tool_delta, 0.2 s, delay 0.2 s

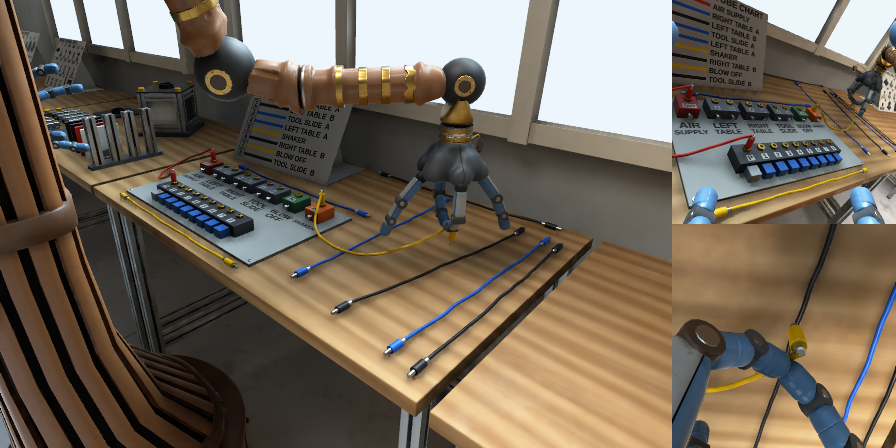R 218 425 850, 0 100 0, 9 0 -100, 0, tips 0 -8 163, 121 0 174, 1 8 163, -121 0 175. L -663 261 1172, 98 -1 19, 5 -95 -32, 195, tips 0 110 179, 110 0 179, 0 -109 179, -109 0 179. Camera 505, 0 44 90, 100 0 0

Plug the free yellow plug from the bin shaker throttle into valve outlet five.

R500500500t500503498i500500500m500496497r500500500 L500500500500500500500t500501500i500500500m500500500r499500500
